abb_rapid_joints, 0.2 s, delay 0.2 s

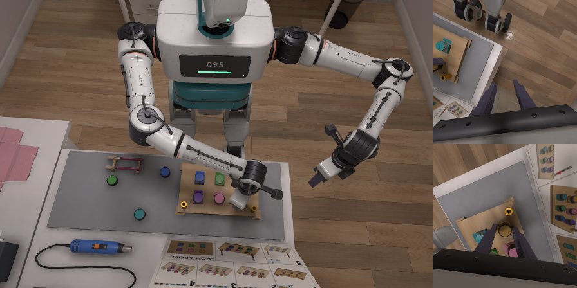R joints 94 -8 -103 64 100 -80 15, 467 96 54, 0 0 -100, 83 -55 0, 46. L joints 94 70 -87 109 93 -96 -111, 418 350 130, 0 0 -100, -50 87 0, 49. Torso joints 302. Base. Camera 706 -35 989, -43 5 -90, 2 100 5
T_ROB_R: MoveAbsJ [94.0,-8.2,-102.9,64.5,99.5,-79.7,15.0], vmax, fine, tool0;
T_ROB_R: g_MoveTo 46.4;
T_ROB_L: MoveAbsJ [93.8,70.0,-86.6,109.4,93.5,-95.8,-110.5], vmax, fine, tool0;
T_ROB_L: g_MoveTo 48.8;
Set_torso [302.0];
Set_base [0.0,0.0,0.0];

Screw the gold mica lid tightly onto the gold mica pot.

T_ROB_R: MoveAbsJ [94.0,-8.2,-102.7,64.5,99.4,-79.9,6.6], vmax, fine, tool0;
T_ROB_R: g_MoveTo 34.4;
T_ROB_L: MoveAbsJ [93.9,70.0,-86.6,109.4,93.5,-96.0,-110.5], vmax, fine, tool0;
Set_torso [301.1];
Set_base [-0.2,0.0,0.0];
